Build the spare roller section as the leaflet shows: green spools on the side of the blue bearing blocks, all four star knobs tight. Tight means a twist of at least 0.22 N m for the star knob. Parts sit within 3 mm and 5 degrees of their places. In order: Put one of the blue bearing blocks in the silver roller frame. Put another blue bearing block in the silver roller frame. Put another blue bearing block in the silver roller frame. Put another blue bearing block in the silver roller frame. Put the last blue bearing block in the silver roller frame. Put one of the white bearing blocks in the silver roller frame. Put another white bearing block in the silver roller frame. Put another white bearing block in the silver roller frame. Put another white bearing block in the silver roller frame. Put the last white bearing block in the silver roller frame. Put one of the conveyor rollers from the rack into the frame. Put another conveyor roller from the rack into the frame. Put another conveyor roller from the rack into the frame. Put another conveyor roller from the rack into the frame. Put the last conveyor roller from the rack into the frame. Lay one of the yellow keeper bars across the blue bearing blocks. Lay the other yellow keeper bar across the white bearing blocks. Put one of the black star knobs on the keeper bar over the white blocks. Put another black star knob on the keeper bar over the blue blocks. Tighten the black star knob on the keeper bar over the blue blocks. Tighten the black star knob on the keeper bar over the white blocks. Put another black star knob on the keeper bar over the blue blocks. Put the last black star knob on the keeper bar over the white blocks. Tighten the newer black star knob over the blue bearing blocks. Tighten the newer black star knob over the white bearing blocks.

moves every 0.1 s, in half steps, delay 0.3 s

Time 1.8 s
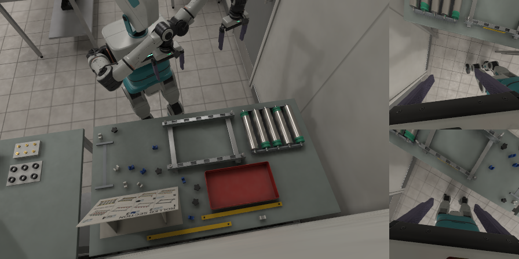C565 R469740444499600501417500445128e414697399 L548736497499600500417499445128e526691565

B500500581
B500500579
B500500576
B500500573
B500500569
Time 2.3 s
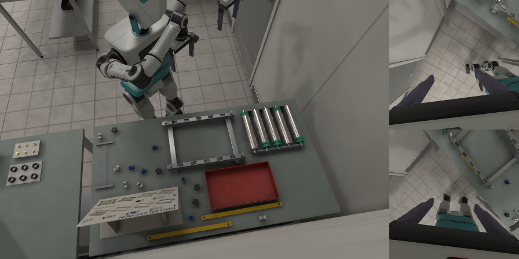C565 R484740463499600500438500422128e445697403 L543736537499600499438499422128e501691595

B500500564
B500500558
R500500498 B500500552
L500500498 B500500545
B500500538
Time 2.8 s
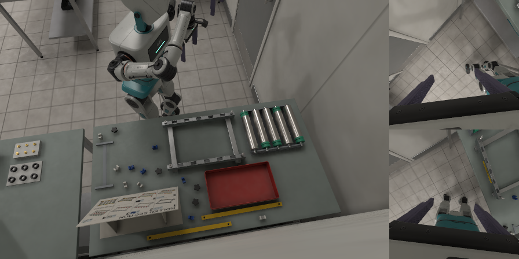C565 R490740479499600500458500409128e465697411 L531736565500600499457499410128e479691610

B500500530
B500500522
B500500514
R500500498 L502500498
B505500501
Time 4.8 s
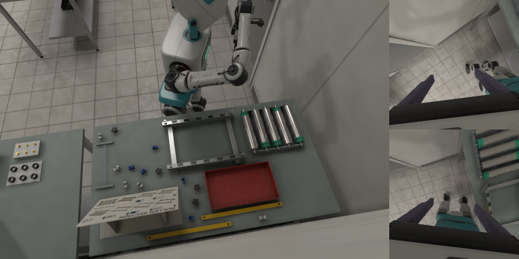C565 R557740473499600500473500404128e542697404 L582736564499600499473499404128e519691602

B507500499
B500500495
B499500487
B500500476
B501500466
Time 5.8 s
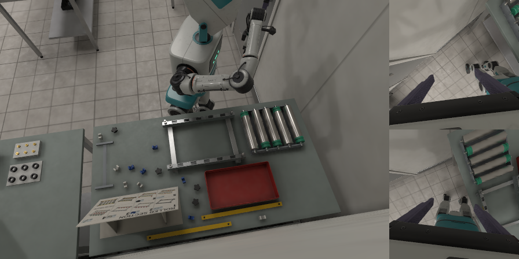C565 R565740460499600500460500408128e543697392 L604736546499600499459499409128e549691591

B500500426
B500500423
B500500421
B500500420
B500500421
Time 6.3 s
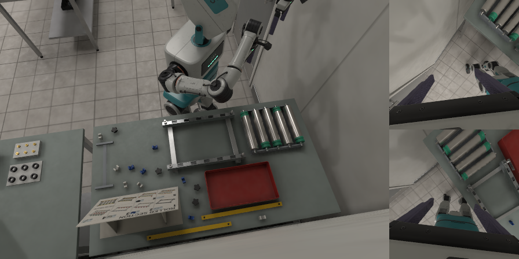C565 R558740442499600500439500421128e524697383 L617736517499600500439499421128e571690577

B500500423
B500500425
B500500429
B500500435
B500500442
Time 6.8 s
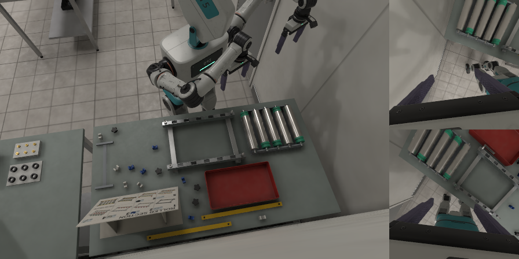C565 R544740424500600501418500442128e494697378 L622736478499600500418499443128e597690549

B500500449
B500500457
B500500466
L500500503 B500500476
R502500501 B500500485
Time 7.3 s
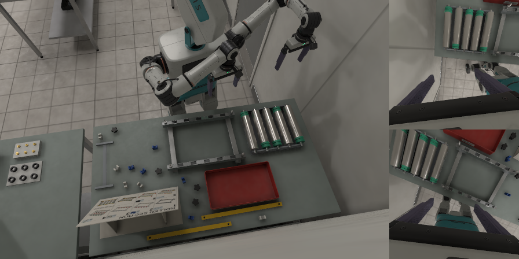C565 R531740414500600501407500462128e470697380 L619736449499600500407499463128e610690522

hold
L502500501
hold
hold
hold
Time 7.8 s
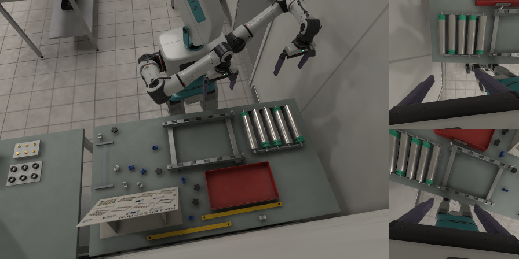C565 R526740412500600501405500468128e462697382 L617736441499600500405499469128e613691512

E497501
E479504
E452508
E429512
E423514
E440511
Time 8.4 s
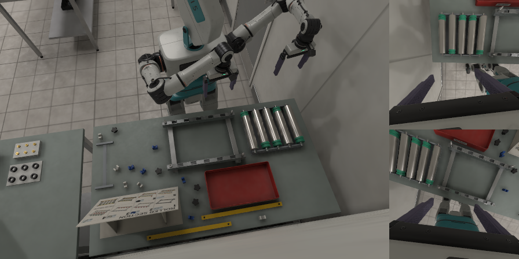C565 R527740412500600501405500468128e462697382 L617736441499600500405499469128e613691512

hold
hold
hold
hold
hold
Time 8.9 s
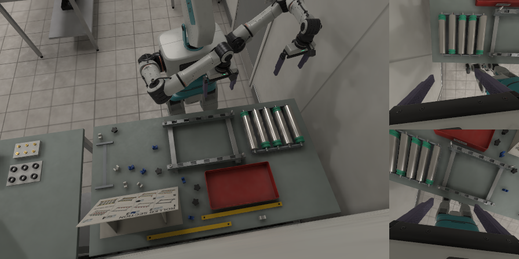C565 R527740412500600501405500468128e462697382 L617736441499600500405499469128e613691512

hold
R496502499500502500494
R480514491500512500500e468488496
R455530482500524500484e435478494
R431546467500538500500e411494484
R415556458500548500489
R408562454502554501500
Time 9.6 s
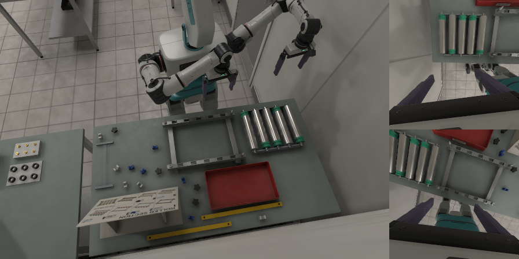C565 R524743410500600500403500474113e455695382 L617736441499600500405499469128e613691512

R405564455502554501490
R405564457500554500500
R405564457499554502489e391536507
R406564458499554502500e396536517
R409562456499554502489e400540525
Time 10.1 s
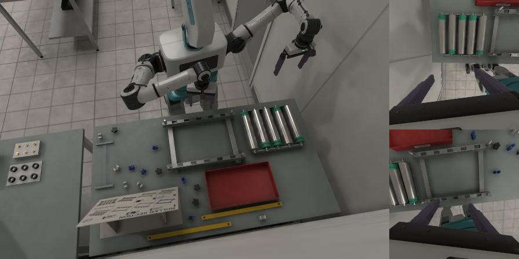C565 R503757400501600501401500516091e432701377 L617736441499600500405499469128e614691512

R409562456500554500500e401546534
R407564456500554500490e407548542
R408564454499554502500e411548547
R408564452499552502489e422544553
R408562452499552502500e429538557
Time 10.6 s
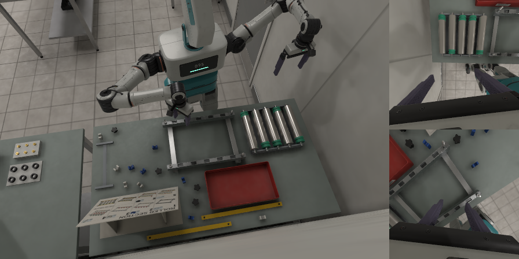C565 R475776387501600501426501567060e396716385 L617736441499600500405499469128e613691512

R408560452499554502490
R408562454499554502500
R413562458499550502500
R440560470499534502500
R469552484497516501500
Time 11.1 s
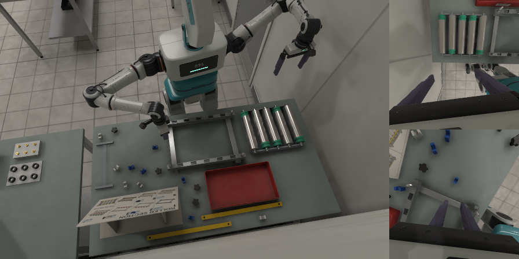C565 R450794373501600501468500595038e377727400 L617736441499600500405499469128e613691512

R489530494
R498508499498500499503
R500500500500500500500
hold
R501498498500500500495
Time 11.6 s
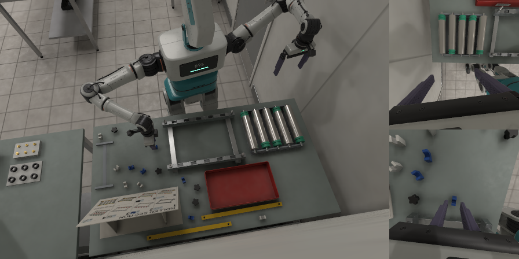C565 R439806368500600500490500599038e374730405 L617736441499600500405499469128e613691512

hold
hold
R500500500500500500505
hold
hold
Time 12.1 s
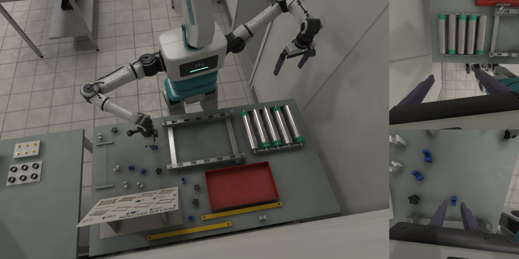C565 R439806368501600500490500599041e374730405 L617736441499600500405499469128e613691512

R501520503
R501540503
R501544503
R501538503
R501522503
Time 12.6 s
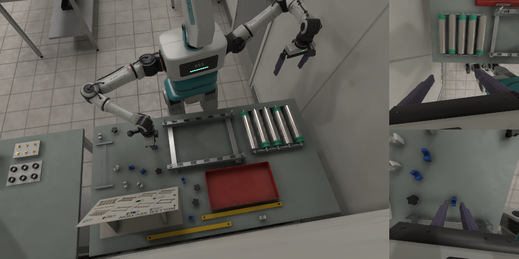C565 R439810368501600500490500599036e374731405 L617736441499600500405499469128e613691512

R500508500
hold
R502500501500500500464
hold
hold
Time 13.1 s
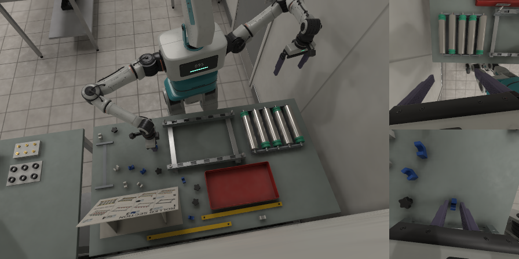C565 R439816368501600500490500599036e375732404 L617736441499600500405499469128e613691512

hold
hold
hold
hold
hold
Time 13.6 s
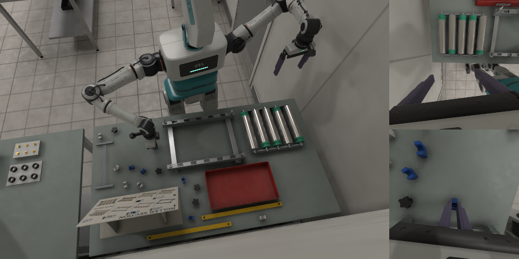C565 R439816368501600500490500599015e375732404 L617736441499600500405499469128e613691512

R506472495
R519448492
R558450483e539478451
R596466474e570478417
R617474468500498500500e592476410
R619478469e599482418
R619478469498498499500
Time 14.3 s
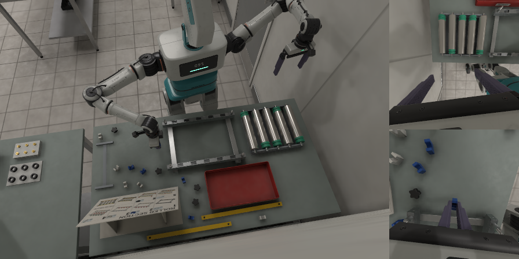C565 R448807366501600500490500599015e378730399 L616736441499600500405499469128e613691512

R621482469
R621486469499498497500
R621486469499496497500
R621486469
R624486466
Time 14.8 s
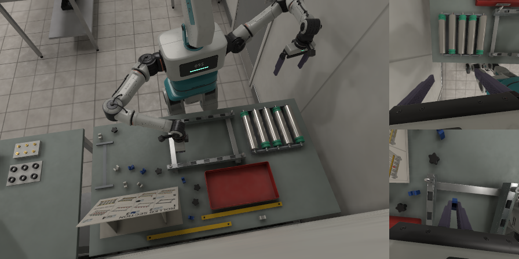C565 R484801357500600501488499599015e412725375 L617736441499600500405499469128e613691512

R624486466499498497500e623496491
R620486467e623496502
R606488469498498499500
R590496474
R558516483
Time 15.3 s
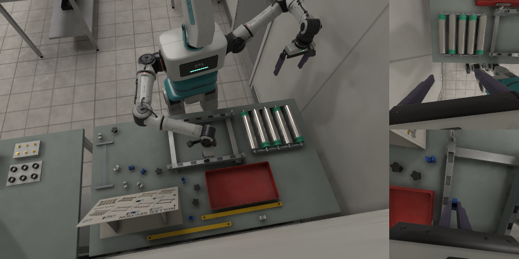C565 R518797349500600501486499599015e447724371 L617736441499600500405499469128e613691512

R526532491
R506526495
hold
hold
hold
